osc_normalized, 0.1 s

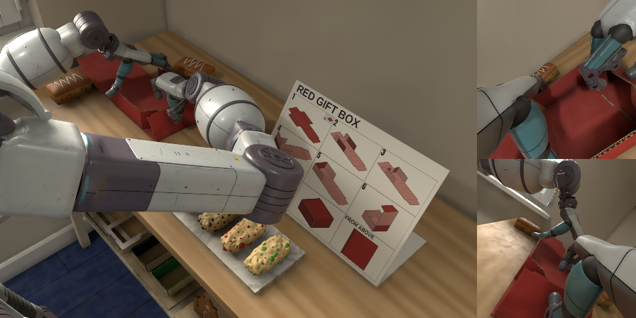R 644 152 57, 9 39 -92, 21 89 40, 30, tips 24 23 134, 24 93 136, 8 54 93. L 671 295 50, -3 1 -100, -97 23 3, 119, tips 22 45 130, 29 -159 131, 5 -160 131. Base. Camera -119 -759 938, 56 46 -68, 64 -77 0

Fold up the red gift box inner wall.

[0.005, 0.023, -0.023, -0.014, 0.003, 0.000, 0.51, 0.000, 0.000, 0.000, 0.000, 0.000, 0.000, 0.000, 0.000, 0.000, 0.000, 0.000, 0.000, 0.000, 0.000, 0.000, -1.00, 0.000, 0.000, 0.000, 0.000, 0.000, 0.000, 0.000, 0.000, 0.000, 0.001, -0.001, -0.001]
